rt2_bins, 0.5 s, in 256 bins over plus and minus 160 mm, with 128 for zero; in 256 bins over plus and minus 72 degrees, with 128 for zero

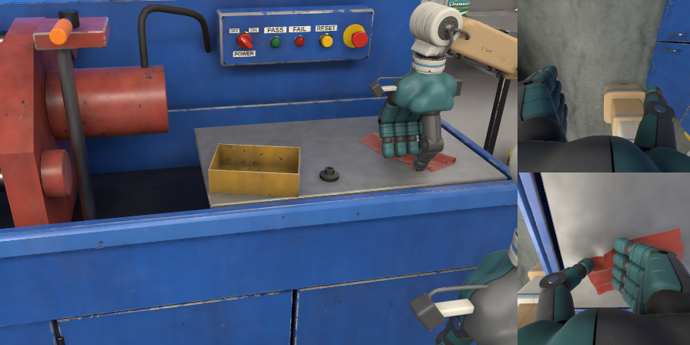R 449 -369 29, 0 -2 -100, 0 -100 2, 35, tips 0 -32 180, 43 29 184, 14 29 184, -14 29 184, -43 29 184. L 660 241 47, 0 0 -100, 0 -100 0, 156, tips 0 97 180, 43 -93 183, 14 -93 183, -14 -93 183, -43 -93 183. Camera 968 536 495, -18 -87 -46, -98 20 1

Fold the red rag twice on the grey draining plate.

0 128 128 125 128 128 128 196 128 128 128 128 128 128 128 128 128 128 128 128 128 128 128 128 128 128 128 128 128 0 128 128 128 128 128 128 128 128 128 128 128 128 128 128 128
